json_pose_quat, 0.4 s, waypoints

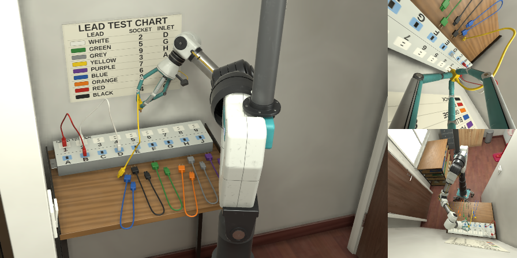R 323 -668 1054, 58 17 -80, 66 47 58, 14, tips 0 -6 196, 17 6 199, -15 6 199. Base. Camera 132 1085 2116, 0 -83 -56, -100 -2 3
{"arm": {"position": [0.323, -0.668, 1.054], "rotation": [0.224, 0.461, 0.829, 0.224], "gripper": 0.014, "thumb": [0.000, -0.006, 0.196], "index": [0.017, 0.006, 0.199], "middle": [-0.015, 0.006, 0.199]}, "base": [0.000, 0.000, 0.000]}

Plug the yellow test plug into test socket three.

{"arm": {"position": [0.462, -0.679, 0.974], "rotation": [0.210, 0.544, 0.777, 0.237], "gripper": 0.000, "thumb": [0.000, -0.003, 0.195], "index": [-0.013, 0.002, 0.187], "middle": [0.013, 0.001, 0.189]}}
